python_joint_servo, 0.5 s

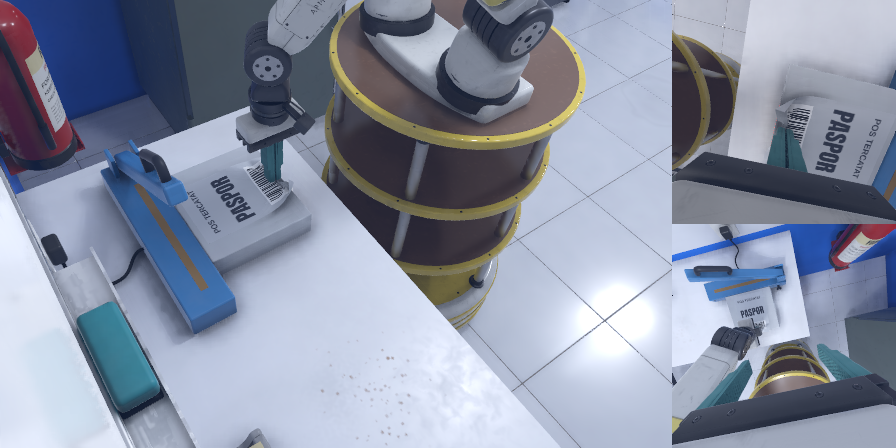R joints -22 11 0 83 -9 90 22, 511 -49 449, 0 0 -100, 0 -100 0, 110. L joints -3 34 9 115 -26 35 -58, 537 80 69, 0 0 -100, 100 0 0, 1. Camera 910 729 856, -40 -48 -78, -82 57 7
right.servo_j([-0.384, 0.184, -0.004, 1.450, -0.149, 1.566, 0.385])
right.gripper.move(0.110)
left.servo_j([-0.046, 0.599, 0.161, 2.014, -0.446, 0.610, -1.015])
left.gripper.move(0.001)

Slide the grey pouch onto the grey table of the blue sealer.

left.servo_j([-0.037, 0.631, 0.168, 1.947, -0.439, 0.644, -1.035])
left.gripper.move(0.000)
